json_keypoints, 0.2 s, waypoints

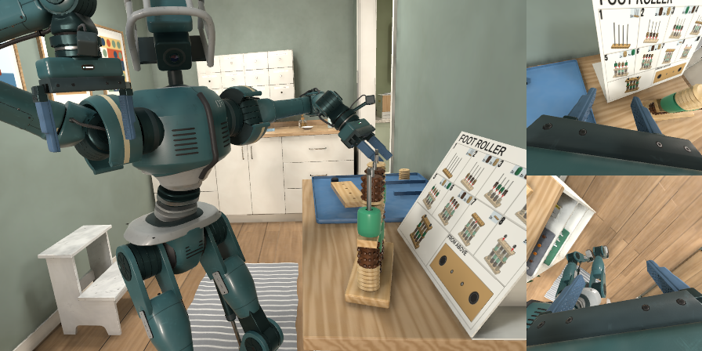R 259 -326 345, 0 0 -100, 0 -100 0, 110. L 453 323 203, 73 6 -68, 8 -100 0, 62. Base. Camera 841 -560 408, -66 71 -25, 74 67 -7
{"right": {"points": [259.2, -326.2, 465.5, 259.2, -261.0, 345.6, 259.3, -391.0, 345.4]}, "left": {"points": [365.4, 316.1, 285.0, 456.0, 282.5, 202.8, 449.1, 364.5, 202.8]}, "base": [0.0, 0.0, 0.000]}

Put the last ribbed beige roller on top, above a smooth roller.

{"right": {"points": [259.1, -326.0, 465.5, 259.2, -260.9, 345.5, 259.2, -390.9, 345.5]}, "left": {"points": [368.6, 369.5, 274.7, 458.9, 334.6, 192.7, 453.3, 416.7, 192.9]}}
